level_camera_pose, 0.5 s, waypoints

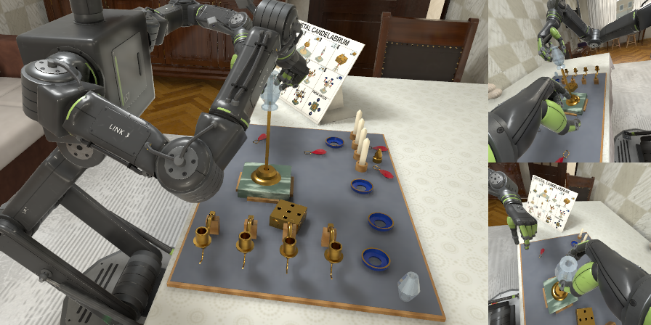R 66 326 823, -30 90 31, 74 2 67, 44, tips 15 17 124, 24 76 125, 6 77 125, -10 43 56, -22 41 51. L -16 409 1011, -23 85 -47, -43 34 84, 32, tips 15 -15 124, 15 -79 126, 7 -44 74, -10 -41 66, -21 -39 60. Base. Camera 616, 1 54 84, 100 -1 0
R516581456470590531574502567044t500500500i500500500m500500500r500500500l500500500 L496602503477585453457534584032t500500500i500500500m500500500r500500500l500500500 B500500500

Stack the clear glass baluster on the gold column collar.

R516612456470590531574502567029t502528492i497485497m501485496 Lt500499500r500500499
